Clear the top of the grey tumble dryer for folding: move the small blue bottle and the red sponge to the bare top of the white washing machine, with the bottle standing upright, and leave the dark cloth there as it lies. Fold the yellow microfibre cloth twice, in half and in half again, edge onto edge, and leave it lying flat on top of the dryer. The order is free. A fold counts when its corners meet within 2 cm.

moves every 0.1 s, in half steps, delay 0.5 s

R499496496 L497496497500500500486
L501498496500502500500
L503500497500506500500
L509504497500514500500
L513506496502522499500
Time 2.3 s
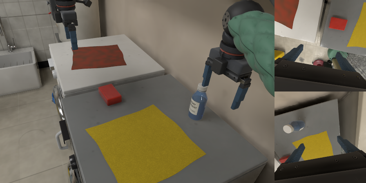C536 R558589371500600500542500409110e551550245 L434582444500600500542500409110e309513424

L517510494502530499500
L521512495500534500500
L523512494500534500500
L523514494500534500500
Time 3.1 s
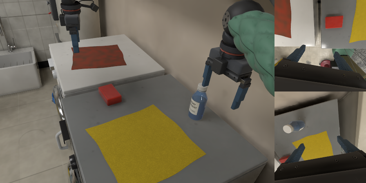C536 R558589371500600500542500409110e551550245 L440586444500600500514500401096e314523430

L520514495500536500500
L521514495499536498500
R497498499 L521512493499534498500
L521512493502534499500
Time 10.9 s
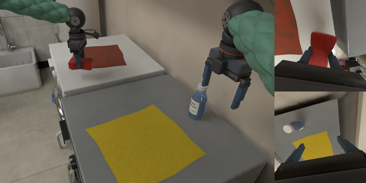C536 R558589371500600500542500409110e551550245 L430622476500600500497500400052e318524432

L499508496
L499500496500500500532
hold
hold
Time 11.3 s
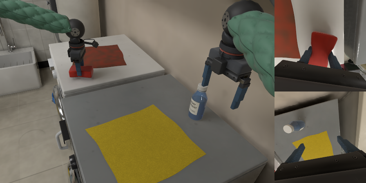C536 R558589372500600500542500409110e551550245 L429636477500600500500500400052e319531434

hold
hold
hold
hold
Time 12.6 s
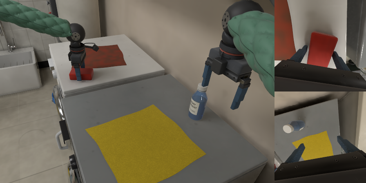C536 R557589371500600500542500409110e551551244 L429636477500600500500500400084e319530434

R440524485500498500460 L568480439500494500500
R449518486 L554492448
R465512489 L534496463500496500500e525574523
R471504491 L524492471500496500500e529538518
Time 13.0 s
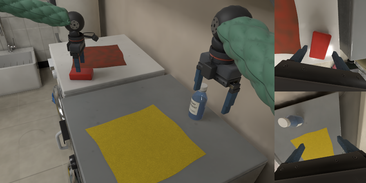C536 R548593368500600500542500409110e552554242 L432621474500600500500500400084e319525433

R473506490 L523494469e532512514
R473506490 L529494467499498498500e546464510
R465512489 L542496461499496498500e573404505
R454514488501498502500 L555492450500496500500e588394504
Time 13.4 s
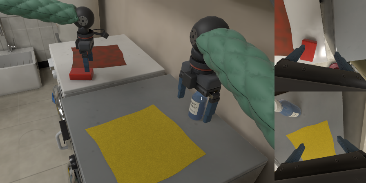C536 R537598366501600500543500410094e552556240 L445617464500600500504500400100e323538438

R449518486 L561492443500496500500e594416504
R439520487500496500500 L569494436500494500500e604426503
R433520489 L574494433500494500500e612430500
R432520487500496500500 L576494430499494498500e614436495
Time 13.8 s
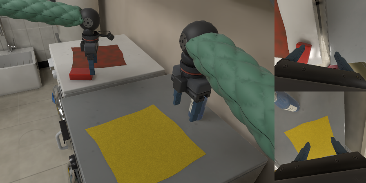C536 R531600365501600500542500409070e552557240 L452617458500600500506500400100e331532439

R432522487 L577492429499494498500e616444492
R432524485500496500500 L579490429499494498500
R434522486500496500500 L578492431499494498500
R432522487501496502500 L578492431499494498500
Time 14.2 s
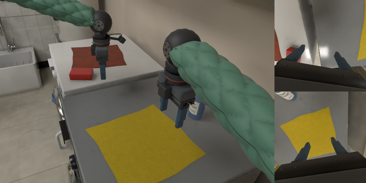C536 R519605362500600500544500410070e552560241 L467616445499600500510500401100e350515439

R430522488501496502500 L582492430500494500500
R432522487500496500500e491516524 L577492429500494500500
R432524487500496500500 L577492429501494497500
R433526489500496500500 L578492431501494497500
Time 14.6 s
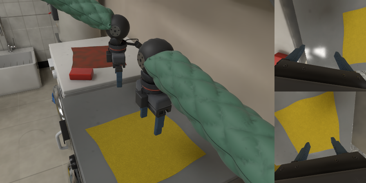C536 R505610360501600500547500412070e551563243 L484615430500600500515500401100e372504436

R442530490 L579492433499494498500
R457540491500498500500 L581494434500494500500e602512476
R472546493 L583496446500494500500e593536488
R484542495501498502500 L583502470e583542491
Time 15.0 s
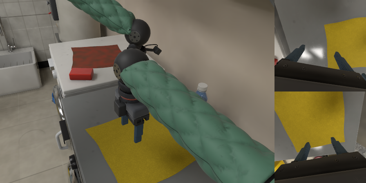C536 R490616358500600500549500413070e550566248 L501615415499600500519500402100e394497431

R486534496 L573504490499498498500
R492524496 L551504500
R497514497 L528500503
R497506497
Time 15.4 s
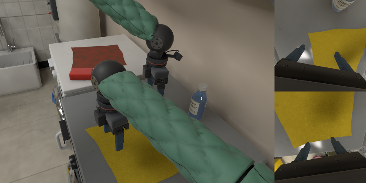C536 R479624356501600500551499414070e548572252 L519614401499600500524501403100e413497425

hold
hold
hold
L499498498
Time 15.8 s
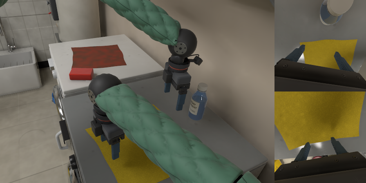C536 R477632356500600500552500414070e547576252 L533616400499600500526500403100e423500423

hold
R499494496 L499498498
hold
hold
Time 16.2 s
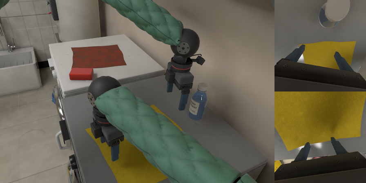C536 R477632356500600500552500414070e547576252 L534615400500600500525500403100e423500423

hold
L508498499
L520500502501500497500
L538502506501500496500
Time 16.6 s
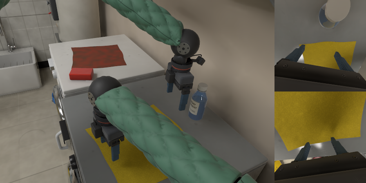C536 R477632356500600500552500414070e548576251 L534616400500600500525500403100e424500423

L554504511502500493500
L566508514502500493500
L568510515502500493500
L559510512503500495500e553552495
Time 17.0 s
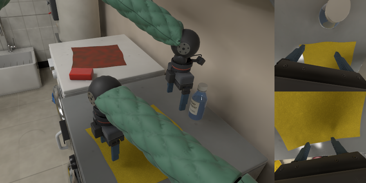C536 R477632356500600500552500414070e548576251 L535616400500600500525500403100e425501422

L547512509e543560502
L532512508501500497500e533554504
L520508504e527546504
R497496497 L508502499
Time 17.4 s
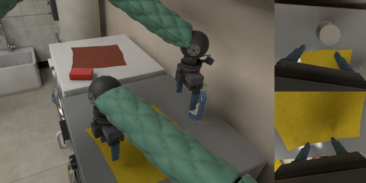C536 R477632356500600500552500414070e548576252 L548618403504600501526500403100e434505420

hold
hold
L499496498500500500460
L499496498500500500460
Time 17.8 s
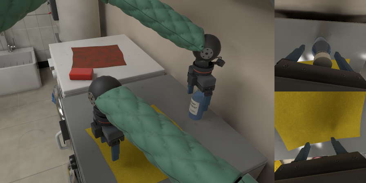C536 R477632356500600500552500414070e547576252 L558621406506600502526500403100e439513421

L499496498500500500460
L499496498500500500460
L497496497500500500460
L497496497502500499460
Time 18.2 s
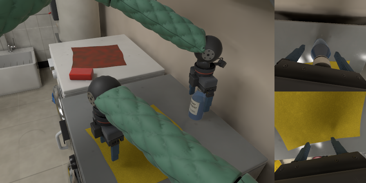C536 R477632355500600500552500414070e547576252 L558622406507600502525500403100e439514421

L499496498502500499460
L499496498500500500460
L499496498500500500460
L499496496500500500490
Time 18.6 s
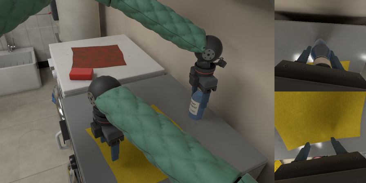C536 R477632356500600500552500414070e547576252 L558622406506600501525500403060e439514421

L499496496500500500490
L499496496500500500490
hold
hold
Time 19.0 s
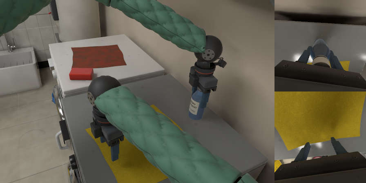C536 R477632356500600500552500414070e547576252 L558622406507600502525500403057e439514421

hold
hold
L499494496
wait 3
L494484496
L491470499
L481458513500498500500
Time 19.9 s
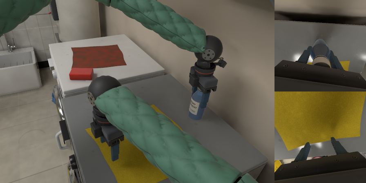C536 R477632356500600500552500414070e547576252 L558622406506600502525500403057e439514421

L471454533500496500500
L461468560500494500500
L456484582500492500500
L454496589500490500500
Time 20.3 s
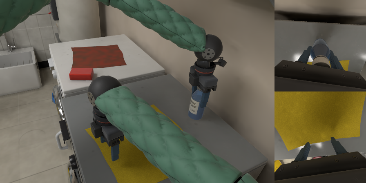C536 R477632356500600500552500414070e547576252 L558619406506600502525500403057e438512421

L457496591502490499500
L456494589502492499500
L454492589500492500500
L454492589500490500500
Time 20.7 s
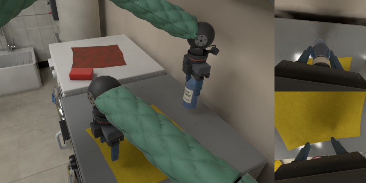C536 R477632355500600500552500414070e547576252 L550614419506600502530500404057e428511426

L454494589500490500500
L454496589502490499500
L453496592502492499500
L454494589500492500500
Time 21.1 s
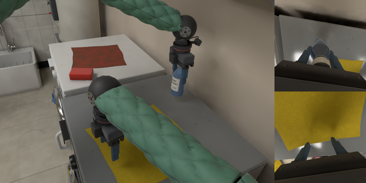C536 R477632356500600500552500414070e548576251 L541614439507600502536500407057e417513432

L454494589501490502500
L454494589501490502500e503516503
L454494589502492499500e507512502
L455492591502492499500
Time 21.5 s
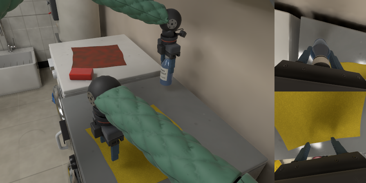C536 R477632356500600500552500414070e548576251 L531614459507600503542500409057e408516436

L454492589502490499500
L454494589500490500500
R499498498 L456496587500492500500
L460500575502492499500
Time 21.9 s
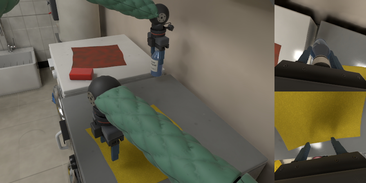C536 R477632356500600500552500414070e548576251 L521614480506600503549500413057e402518438

L469502557502494499500e530524500
L481508532e541516497
L492512509503498501500e542514494
L496508499e535518497
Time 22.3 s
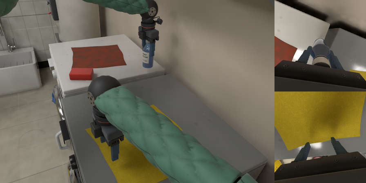C536 R477632356500600500552500414070e548576251 L512614500506600503554499416057e399523440

Le527520499
hold
hold
L499504496
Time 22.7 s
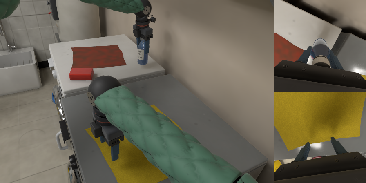C536 R477632356500600500552500414070e548576251 L507617509506600504557500418057e401523440

L499512496
L499514496
L499510496
L497502497
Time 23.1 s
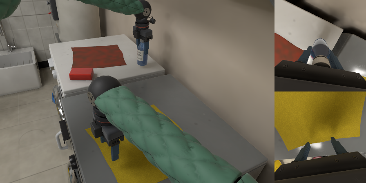C536 R477632356500600500552500414070e548576251 L507618509506600504557500418057e401523440

L497498497500500500535
hold
hold
hold
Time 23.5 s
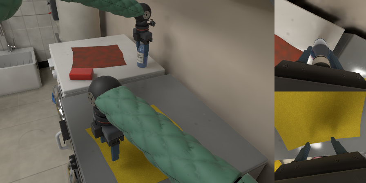C536 R477632356500600500552500414070e548576251 L508622509506600504557500418057e402525440

hold
hold
hold
hold
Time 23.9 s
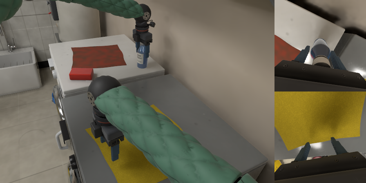C536 R477632356500600500552500414070e548576251 L507622509506600504557500418091e402526440

hold
L490488491
L479482482
L458478470
L438478455
L428480442
L433486432500500500478
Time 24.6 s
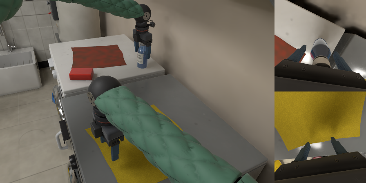C536 R477632356500600500552500414070e548576251 L507622509505600504557500418092e401525440

L467492420
L502496406499502503500e506484494
L527498400e535478490
R501498497 L536498399497502503500
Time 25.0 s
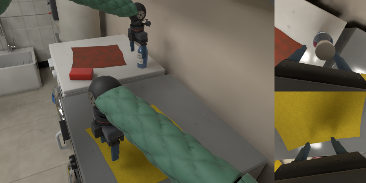C536 R477632356500600500552500414070e548576251 L497619502506600504557500418092e384520442

L534498402
L535498404498502501500
L536498401498502501500
R497496499 L538500401
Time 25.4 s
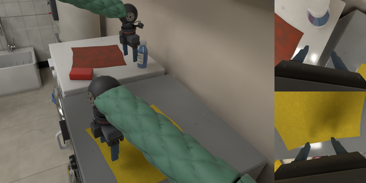C536 R477632356500600500552500414070e548576251 L493618484506600504556501417070e378515441

L538500401499502503500
L537498403
L538498401498502501500
L537498403498502501500
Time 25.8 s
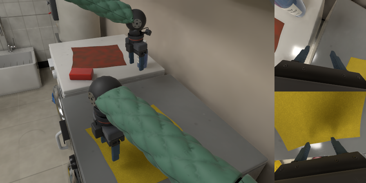C536 R477632356500600500552500414070e548576251 L501618463504600503555500417070e385510438

L537498403498502501500
L536498401498502501500
L535500404499502503500
L537498403
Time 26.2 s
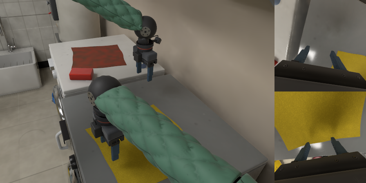C536 R477632356500600500552500414070e548576251 L509619442503600503555501416070e395505434

L538498401498502501500
L536500401e568518483
L537504403498502501500e566534490
L533514411e571530484
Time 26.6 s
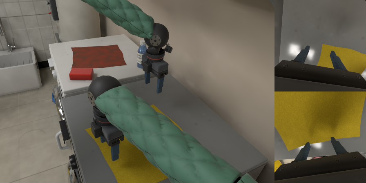C536 R477632356500600500552500414070e548576251 L517620421502600502553500415070e408500429

L526534432
L515550457
R499498496 L506546481498502501500
L499532492
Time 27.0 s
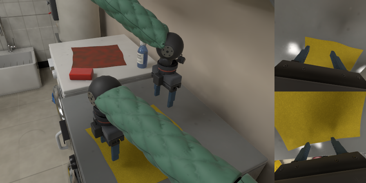C536 R477632356500600500552500414070e547576252 L526620400501600501552500415070e421500424

L499514496500500500500
hold
hold
hold
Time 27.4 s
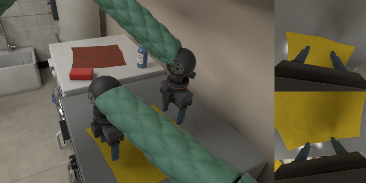C536 R477632356500600500552500414070e547576252 L531629388500600500552500414070e431504421

R502502499 L503504501
R505510503 L506512504
R510520503 L506516504
R510524503 L504514501
